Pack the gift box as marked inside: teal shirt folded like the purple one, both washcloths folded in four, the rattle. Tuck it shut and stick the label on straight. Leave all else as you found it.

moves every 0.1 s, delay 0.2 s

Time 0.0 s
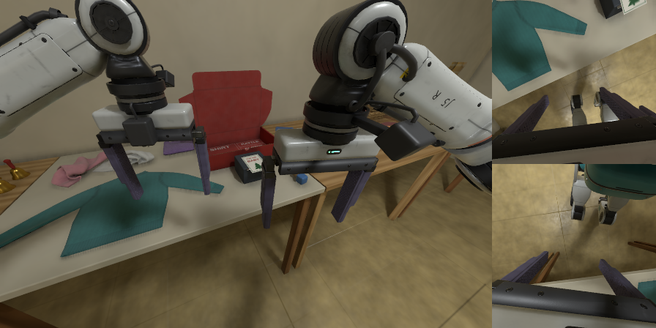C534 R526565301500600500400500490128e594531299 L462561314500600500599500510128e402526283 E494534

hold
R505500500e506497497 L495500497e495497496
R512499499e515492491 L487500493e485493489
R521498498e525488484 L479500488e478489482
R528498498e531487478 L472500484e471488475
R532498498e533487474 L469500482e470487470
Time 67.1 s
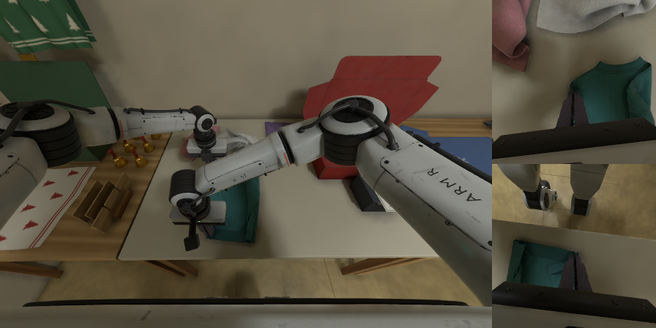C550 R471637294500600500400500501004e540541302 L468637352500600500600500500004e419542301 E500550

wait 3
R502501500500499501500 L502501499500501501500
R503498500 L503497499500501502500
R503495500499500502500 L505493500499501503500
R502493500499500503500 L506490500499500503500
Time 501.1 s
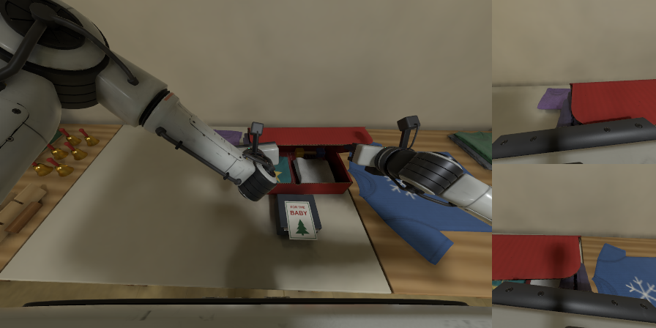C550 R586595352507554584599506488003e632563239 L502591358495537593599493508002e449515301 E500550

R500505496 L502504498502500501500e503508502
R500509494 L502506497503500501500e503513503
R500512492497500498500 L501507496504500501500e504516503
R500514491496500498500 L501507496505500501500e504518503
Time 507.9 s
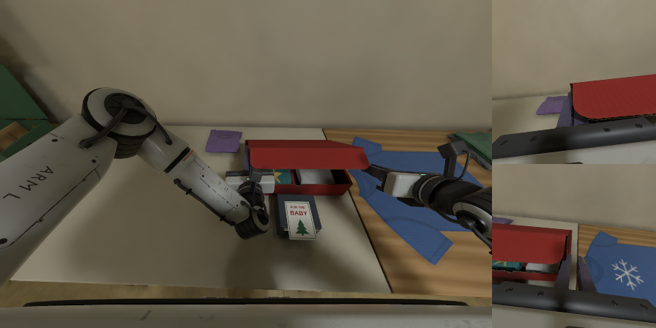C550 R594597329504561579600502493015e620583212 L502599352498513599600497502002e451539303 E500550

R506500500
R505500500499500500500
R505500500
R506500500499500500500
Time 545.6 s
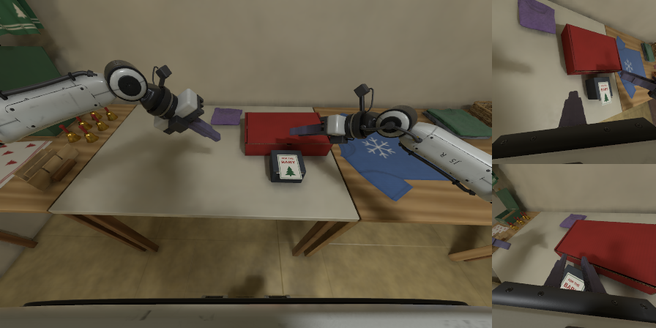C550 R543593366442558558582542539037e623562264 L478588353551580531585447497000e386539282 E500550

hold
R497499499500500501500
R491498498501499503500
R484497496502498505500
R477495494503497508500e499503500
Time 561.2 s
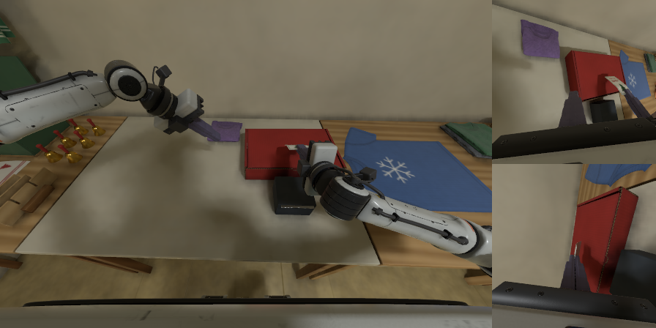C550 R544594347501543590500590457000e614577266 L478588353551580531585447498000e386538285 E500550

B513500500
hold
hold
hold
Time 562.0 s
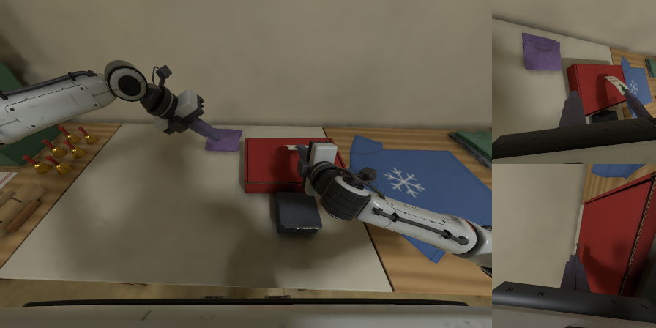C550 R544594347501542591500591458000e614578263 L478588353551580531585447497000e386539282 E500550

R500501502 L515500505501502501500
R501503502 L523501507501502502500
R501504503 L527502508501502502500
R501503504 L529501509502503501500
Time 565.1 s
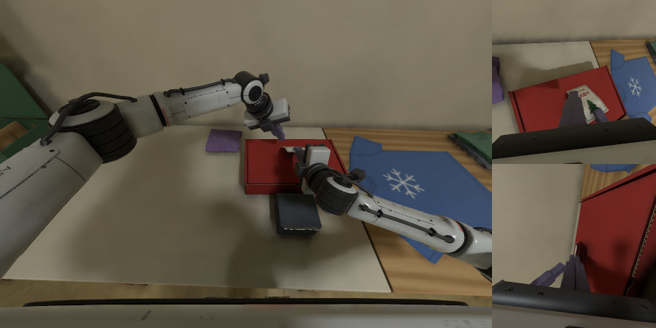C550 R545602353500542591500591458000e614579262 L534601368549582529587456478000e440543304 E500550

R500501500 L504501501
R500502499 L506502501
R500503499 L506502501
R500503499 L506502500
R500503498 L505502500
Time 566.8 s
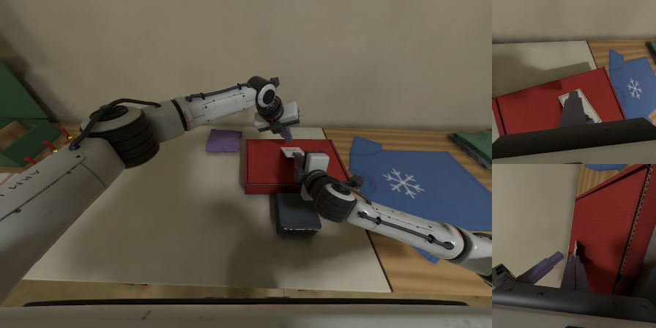C550 R545607350500544590499590456000e614580260 L543604369549582529587456478000e451545303 E500550

R500504499 L504503501
R500503499499500500500 L505503500
R500503499 L504503500
R500502499 L504504501
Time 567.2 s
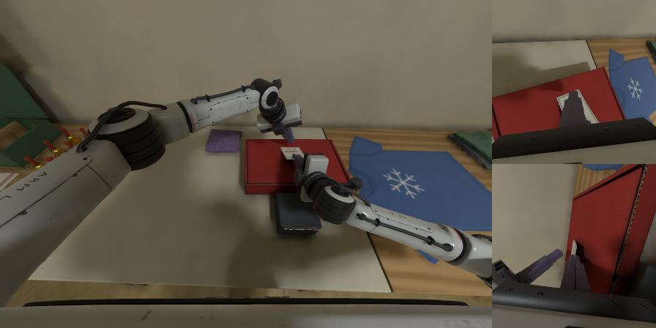C550 R545609349500545589499589455000e614580260 L544606369549582529587456478000e453546302 E500550

R500503499499500500500 L504504500
R500503499 L504504500
R500503499 L503505501
R499503499499500500500 L503505500
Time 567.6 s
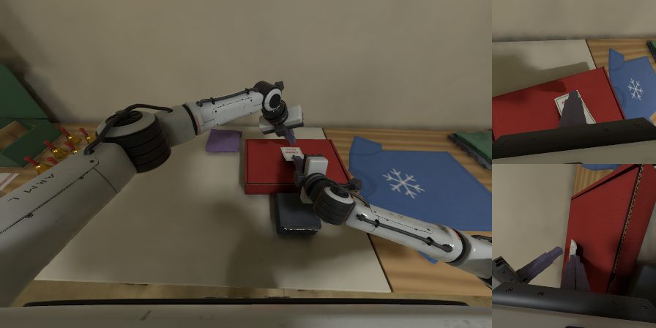C550 R545610349500546589499589454000e614581260 L546607369549582529587456478000e456547301 E500550

R500503499 L503504500
L502504501
R500502500 L501503500
R500501500 L500501500
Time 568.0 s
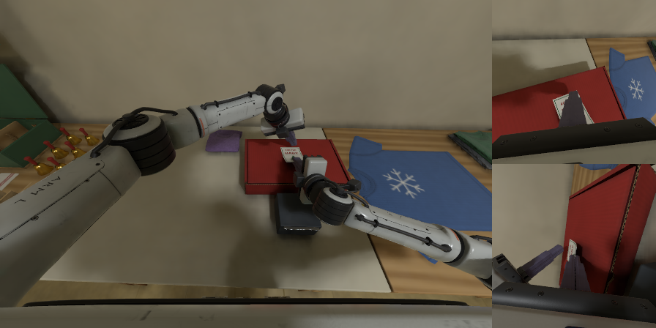C550 R545611348500547588499588453000e614581259 L548610369549582529587456478000e458548301 E500550

hold
hold
hold
L500501500
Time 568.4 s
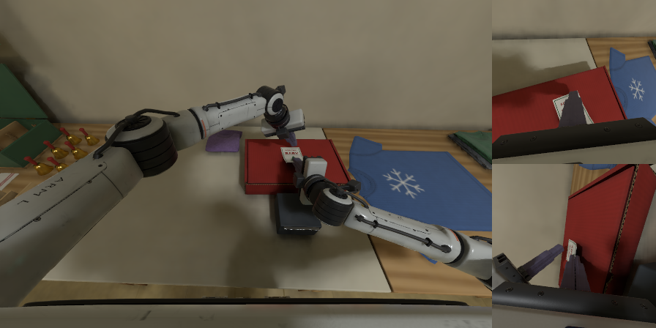C550 R545611348500547588499588453000e614581259 L548610369549582529587456478000e458548301 E500550

hold
L500502500
L500503500
L500504500
L500504500
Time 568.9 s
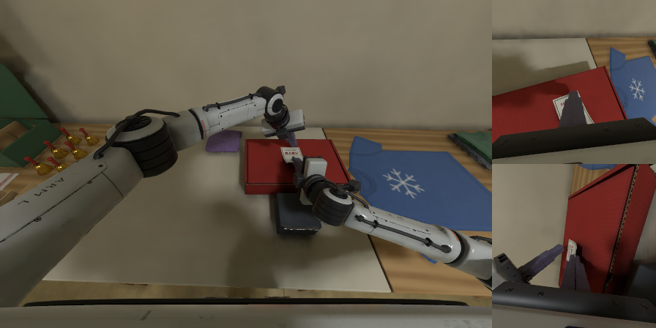C550 R545611348500547588499588453000e614581259 L548611370549582529587456478000e458548301 E500550

L500503499
L501503499
L500504499500500501500
L500504499
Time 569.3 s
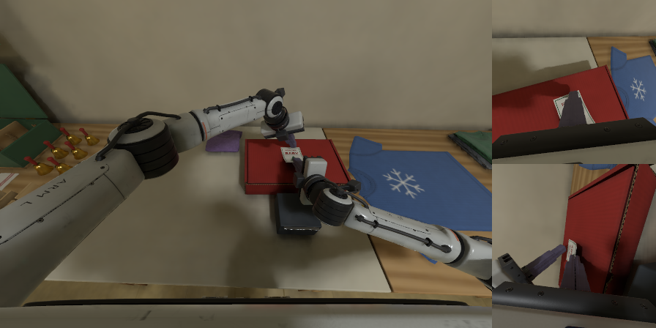C550 R545611348500547588499588453000e614581259 L548612369549582529587456478000e458549300 E500550

L501503500
L501503500
L501503500
L500503500
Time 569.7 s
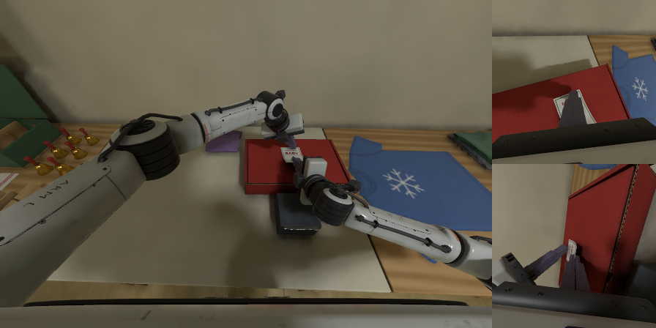C550 R545611348500547588499588453000e614581259 L548614369548583529588457478000e459550300 E500550

L499503500
L499503500
L499504500
L499504501
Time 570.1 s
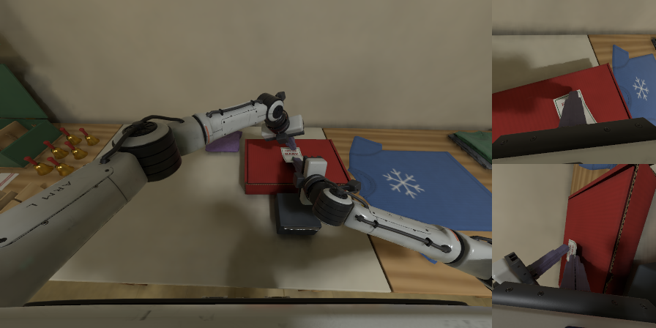C550 R545611348500547588499588453000e614581259 L548615369548583529587457478000e459550300 E500550

L499505501
R500500500 L500500500500500500500
hold
hold
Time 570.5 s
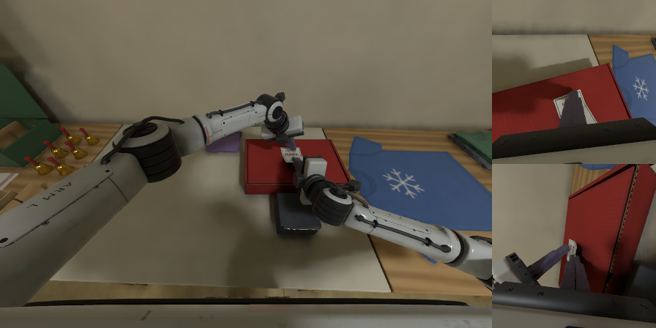C550 R545611349500547588499588453000e614581260 L548615369548582529587456478000e459551300 E500550

hold
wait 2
L499501500
L499502500
hold
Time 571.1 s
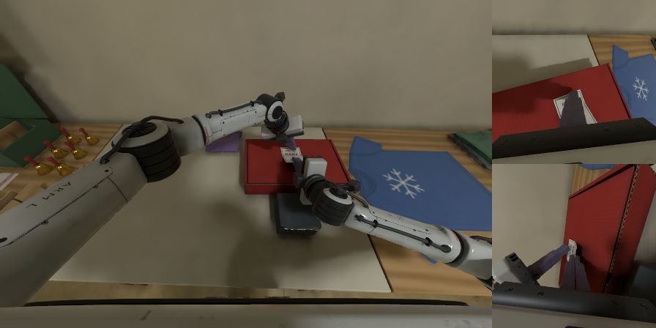C550 R545611349500547588499588453000e614581259 L548615369548582529587456478000e459551300 E500550

L499503500
hold
L499504500
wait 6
R500500500500500500514
R500500500500500500511
hold
hold
hold
hold
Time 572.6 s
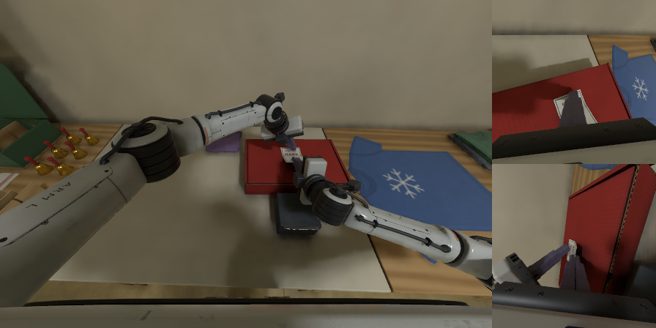C550 R545611349500547588500588453000e614581259 L548615369549582529587456478000e459551300 E500550

hold
hold
hold
hold
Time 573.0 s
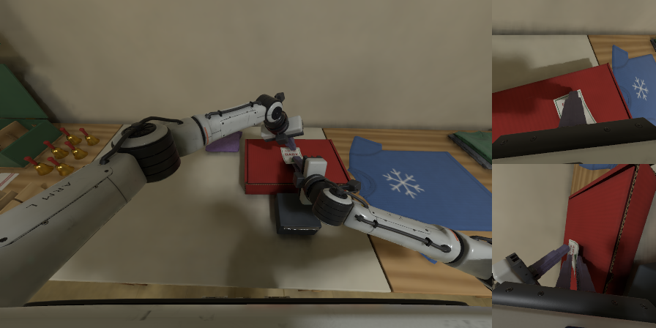C550 R545611349500547588499588453011e614581260 L548615369549582529587456478000e459551300 E500550

R500501501500500500505
hold
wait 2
R500500500500500500497
hold
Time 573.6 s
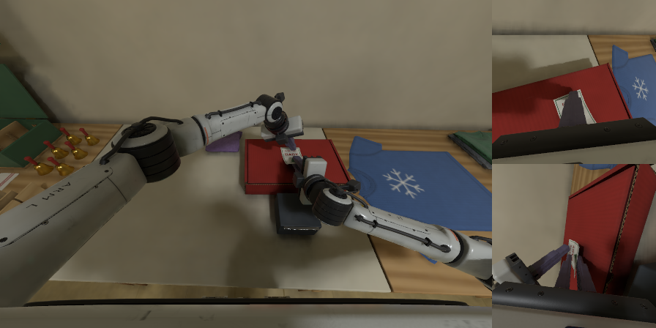C550 R545611349500547588499588453016e614581260 L548615369549582529587456478000e459551300 E500550

hold
hold
hold
hold
R500501502
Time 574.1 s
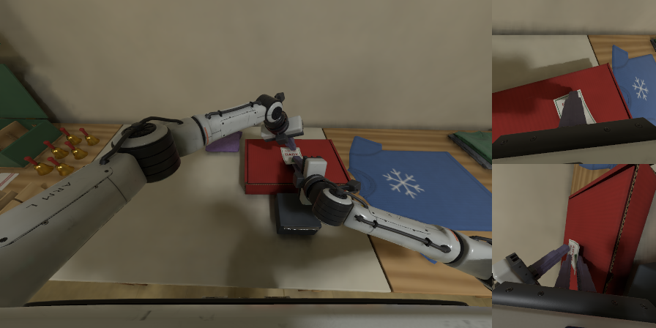C550 R545611349500547588499588453013e614581259 L548615369549582529587456478000e459551300 E500550

hold
R500500501
hold
hold
hold
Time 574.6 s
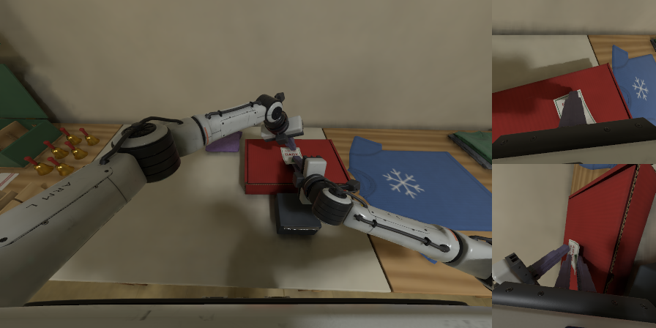C550 R545611349500547588500588453013e614581260 L548615369549582529587456478000e459551300 E500550

R501500498
R501500496
R500500493
R500499492
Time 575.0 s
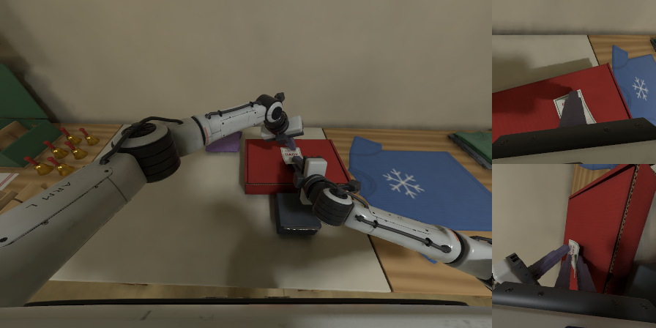C550 R545611348500547588499588453013e614581259 L548615369549582529587456478000e459551300 E500550

R501498492
R501499492
R500499492
R500499493
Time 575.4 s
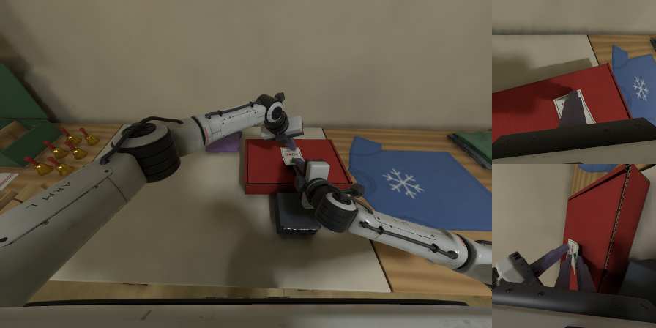C550 R545611344500547588500588453013e615581258 L548615369549582529587456478000e459551300 E500550

R500498493
R500497493
R500496493
R500495494
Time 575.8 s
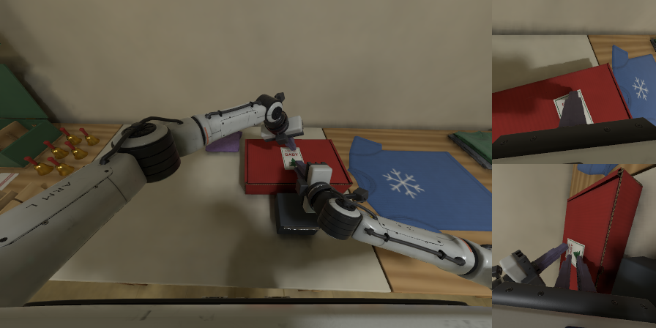C550 R545609341500547588499588453013e616581256 L548615369549582529587456478000e459551300 E500550

R501495494
R500496495
R500497496
R500498498
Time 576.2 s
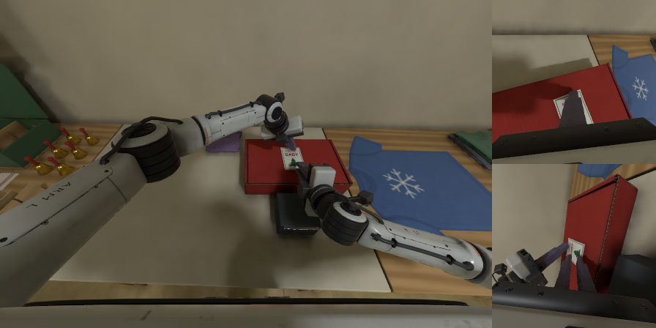C550 R545607338500547588500588453013e616580256 L548615369549582529587456478000e459551300 E500550

R500499499
hold
hold
hold
R506500500498500500503
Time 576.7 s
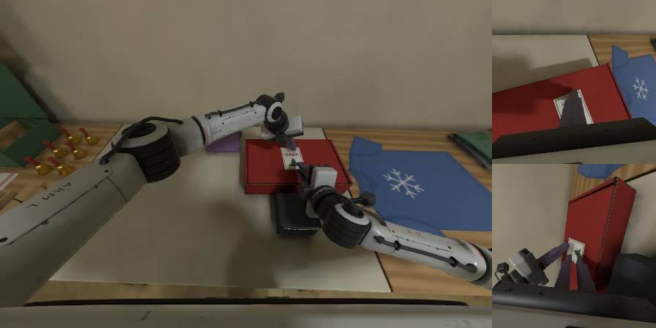C550 R545607337500547588500588453013e617580255 L548615369549582529587456478000e459551300 E500550

R514501500497500500495
R521502500496500500500
R526502500495500500487
R528501501494500500500
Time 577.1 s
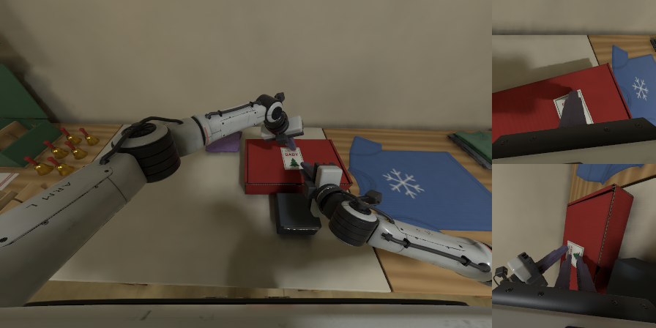C550 R551607337501550587500587450006e621576253 L548615369549582529587456478000e459551300 E500550

R528501501494500500500
R528502501495500500500
R529503501495500500500
R530505501494500500500
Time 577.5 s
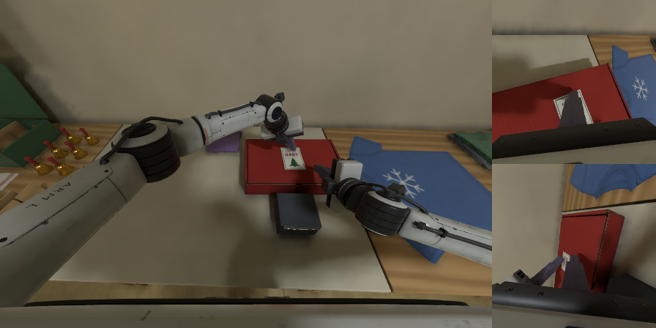C550 R563607337501557582500582443000e629564248 L548615369549582529587456478000e459551300 E500550

R530507501494501500500
R524509501496500500500
R516510501497500500500
R509511500
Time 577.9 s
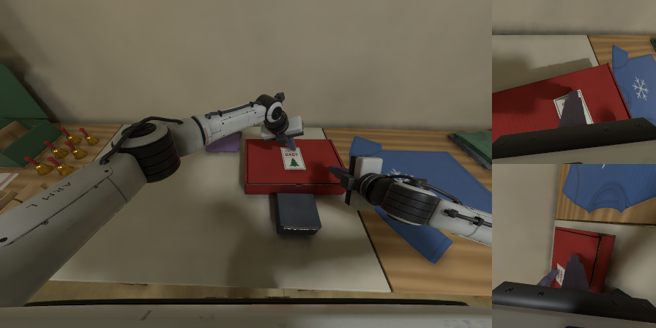C550 R575610338501563578499578437000e634554242 L548615369549582529587456478000e459551300 E500550

R504512499499500500500
R502508500
hold
hold
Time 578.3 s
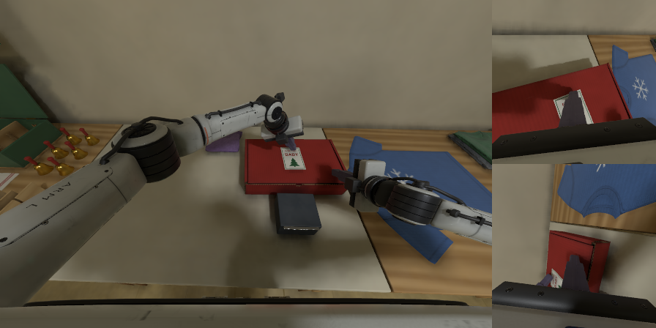C550 R578614338501565576499576435000e634554241 L548615369549582529587456478000e459551300 E500550

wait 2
R500501500
R500502500
R500503500
R500504500
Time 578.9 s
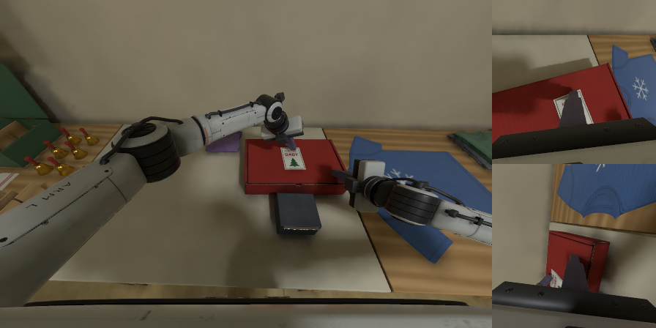C550 R578615338501565576499576435000e634554241 L548615369549582529587456478000e459551300 E500550

R500504500
R500504501
R500504501
R500504500
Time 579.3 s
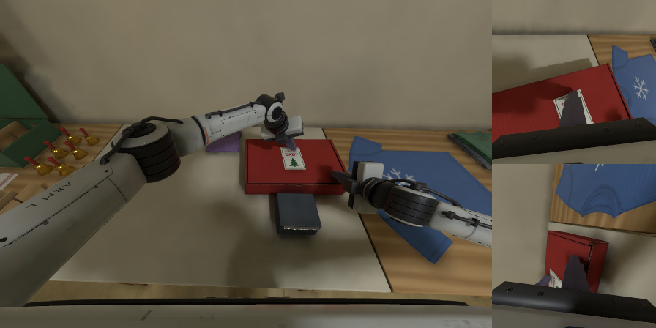C550 R578616338501565576499576435000e634555241 L548615369549582529587456478000e459551300 E500550

L499505500
R500504500499500500500
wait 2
R500505500 L499504498
L499504495
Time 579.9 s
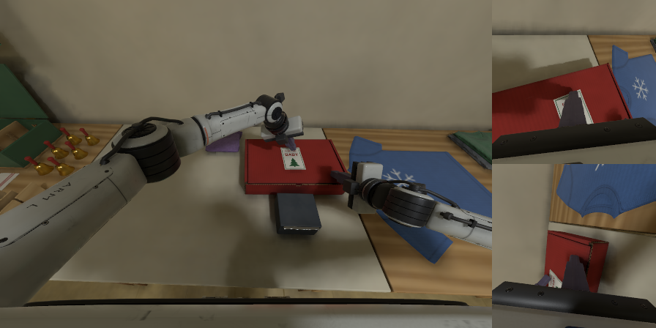C550 R578616338501564577500577436000e634555241 L548615369549582530587456478000e459551300 E500550

L499505492
R500504500 L499505490
L500505489
L500505488
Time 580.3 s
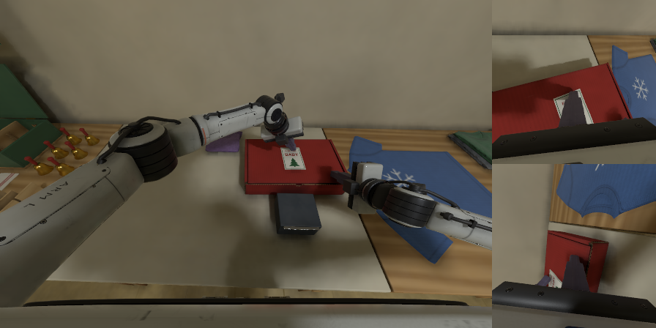C550 R578616338501564577500577436000e634555241 L548615368549582531587456478000e456551301 E500550

L500505488
L501504488
L501504488
L501504489
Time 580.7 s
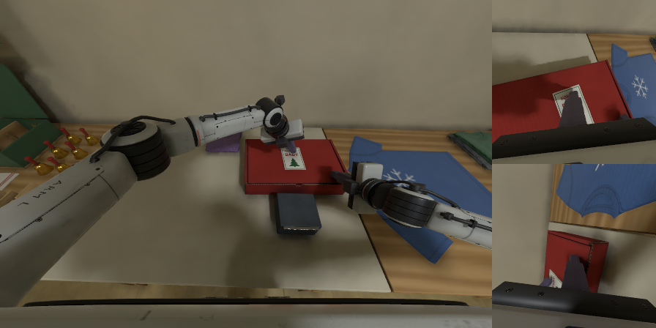C550 R578616338501564577500577436000e634555241 L547615365549582531587457478000e453551301 E500550

L501504489
L501504488
L501504488
L501504488
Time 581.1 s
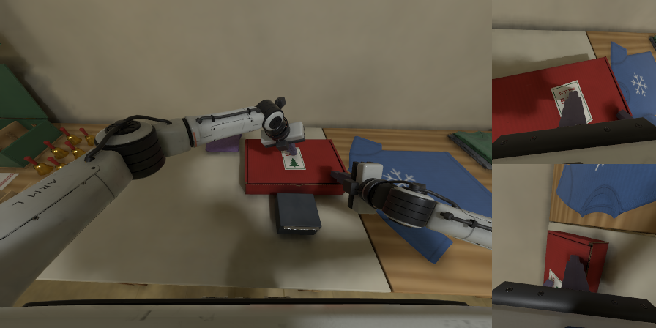C550 R578616338501564577500577436000e634555241 L547615362548582531587457478000e450551302 E500550

L501504488
L501504488
L500503489
L500503490
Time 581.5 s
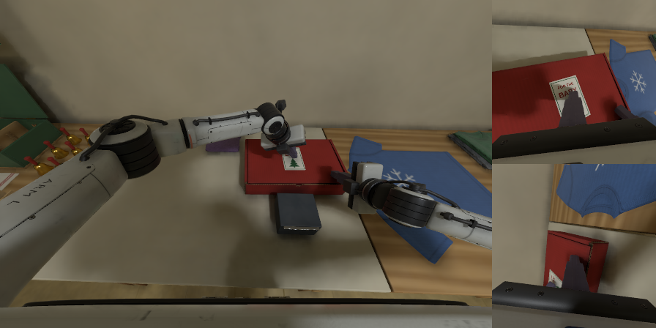C550 R578616338501564577500577436000e634555241 L547615358548582531587457478000e448551302 E500550

L501504490
L501504490
L501504489
L500504489
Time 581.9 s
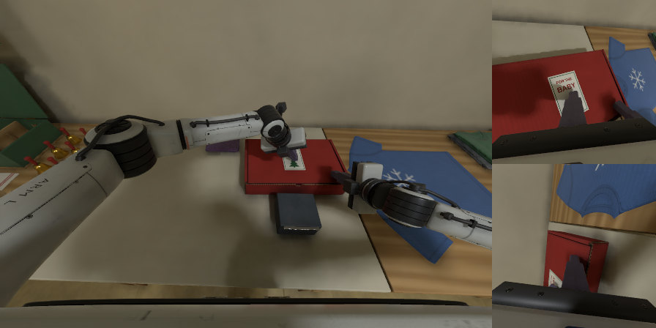C550 R578616338501564577500577436000e634555241 L547615355548582530587457478000e446551302 E500550

L500504489
L500504489
L501504489
L501504489
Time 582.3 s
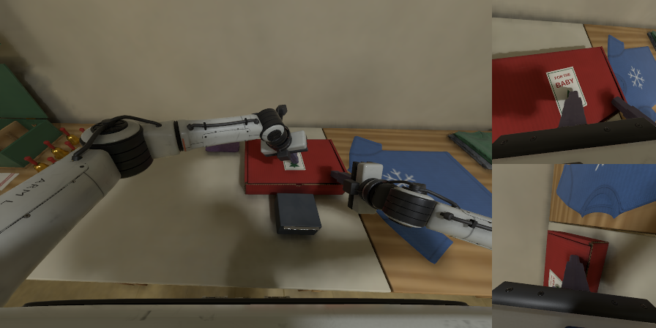C550 R578616338501564577500577436000e634555241 L547615351548582530587457478000e445551302 E500550

L501504490
hold
hold
hold
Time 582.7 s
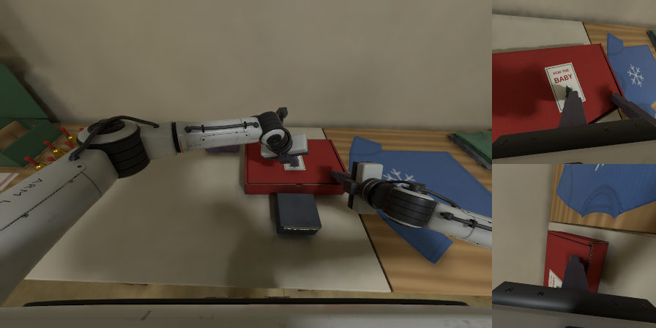C550 R578616338501564577500577436000e634555241 L547615349548582530587457478000e444551302 E500550

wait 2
L499503497
L495504497
L491504498
L488504499
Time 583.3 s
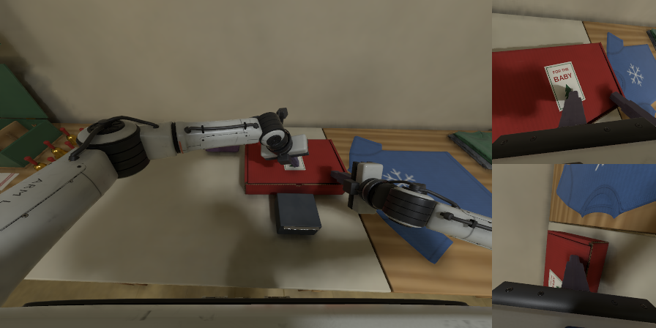C550 R578616338501564577500577436000e634555241 L547615348549582530587456478000e443551302 E500550

L487505500
L487505501
L488505503
L492505507
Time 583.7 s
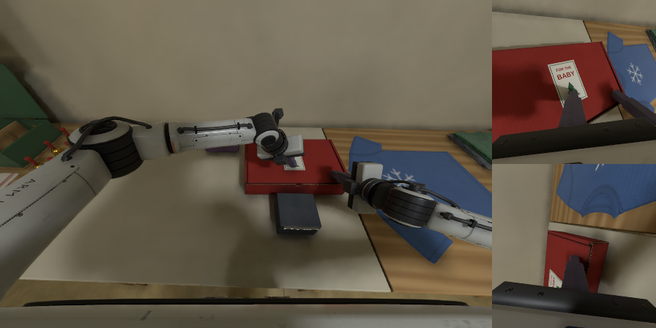C550 R577616338501564577500577436000e634555241 L543615348550582529587456478000e439551302 E500550

L495505511
L496504514
L497504515
L498504514
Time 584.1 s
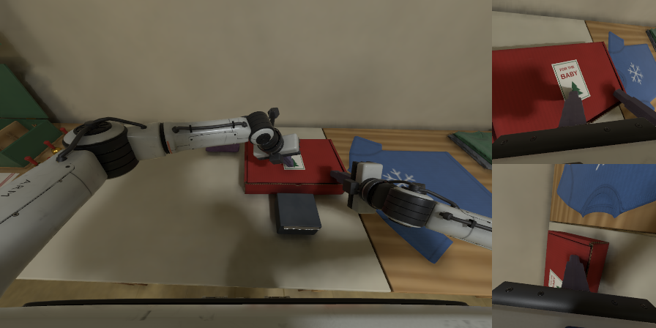C550 R577616338501564577500577436000e634555241 L541616350550582529587455478000e439552303 E500550

R502506499 L498504514
L498504513
R502505498 L498504515
L498504515
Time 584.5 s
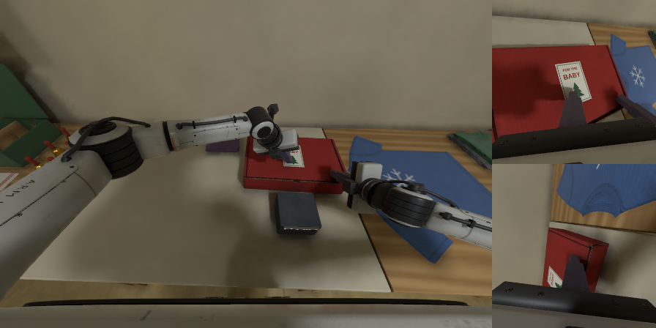C550 R577616338500563577500577437000e634555241 L541615354549582528587456478000e441552303 E500550

R502506498 L498504514
L498504515
L498504515
L497504515
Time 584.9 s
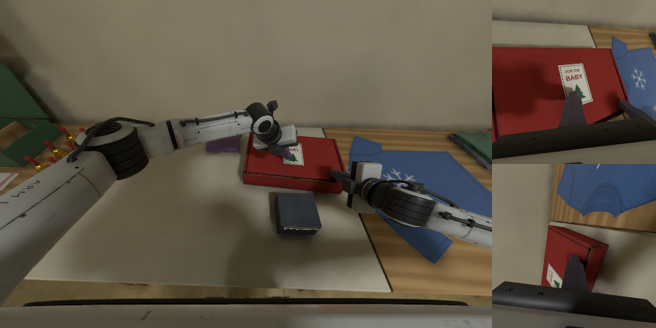C550 R577616338500563577500577437000e634555241 L541616359549582528587456478000e444552302 E500550

L497503515
L498504515
R502506497 L498503515
L498503515
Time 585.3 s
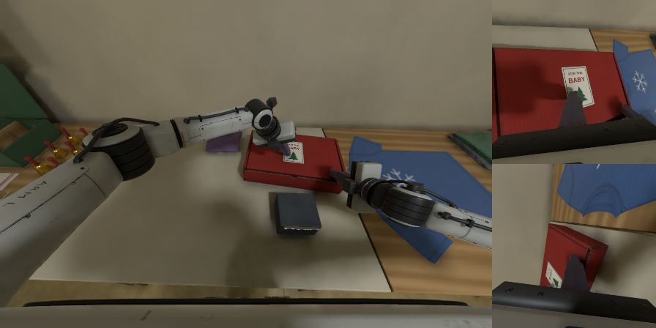C550 R577616339500563577500577437000e634555241 L541615363549582528587456478000e447553302 E500550

L498504515
L498504515
L500503512
L503503507
